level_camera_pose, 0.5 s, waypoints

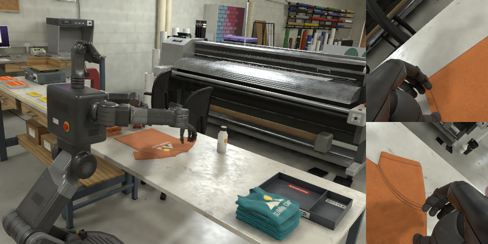R 62 730 1866, 0 100 0, 69 0 73, 39, tips 15 20 125, 21 74 125, 4 74 125, -13 75 121, -28 76 109. L -203 730 2119, 0 100 0, -69 0 -72, 39, tips 15 -20 124, 21 -74 125, 4 -74 125, -12 -74 122, -28 -77 109. Base. Camera 778, 2 31 95, 100 -6 0
R516683717500600500569500573039t500500500i500500500m500500500r500500500l500500500 L449682780500600500431500428039t500500500i500500500m500500500r500500500l500500500 B500500500

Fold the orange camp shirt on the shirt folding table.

R516690717500600500569500573039l500501500 L449690780500600500431500428039
